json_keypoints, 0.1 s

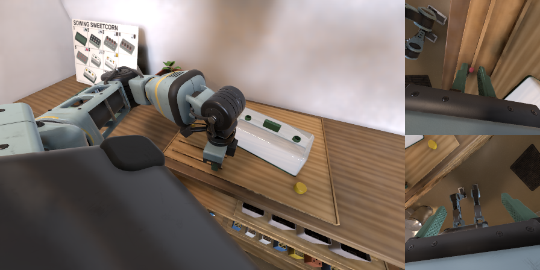R 339 -137 271, 0 0 -100, 0 -100 0, 110. L 390 198 25, 0 0 -100, 91 41 0, 21. Base. Head 46 48. Camera 192 57 415, 47 48 -74, 72 -70 0
{"right": {"points": [339.0, -136.5, 390.9, 339.1, -71.6, 270.9, 339.0, -201.6, 271.0]}, "left": {"points": [389.4, 198.4, 145.0, 408.6, 206.8, 25.1, 371.0, 189.7, 24.9]}, "base": [0.0, 0.0, 0.000], "head": [0.798, 0.831]}

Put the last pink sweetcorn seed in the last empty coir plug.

{"left": {"points": [387.9, 197.7, 146.0, 407.2, 206.1, 26.1, 369.6, 189.0, 25.9]}}
